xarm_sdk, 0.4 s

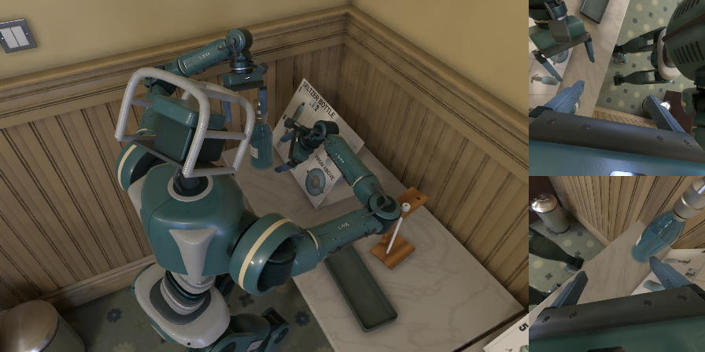R 446 70 983, -15 66 -74, 83 48 27, 110. L 364 144 1162, -27 -33 -91, -94 29 17, 110. Base. Camera -302 -517 1863, 52 46 -72, 66 -75 -1
right.set_servo_cartesian([446.5, 69.8, 982.9, 160.0, -38.4, 132.9])
right.set_gripper_position(850)
left.set_servo_cartesian([364.5, 144.5, 1161.8, 169.2, -22.8, -103.1])
left.set_gripper_position(850)
base.move(0.0, 0.0, 0.0)

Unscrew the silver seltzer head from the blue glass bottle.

right.set_servo_cartesian([470.0, 92.7, 951.1, 160.9, -50.0, 119.0])
left.set_servo_cartesian([421.6, 165.7, 1138.6, 172.5, -14.1, -95.7])
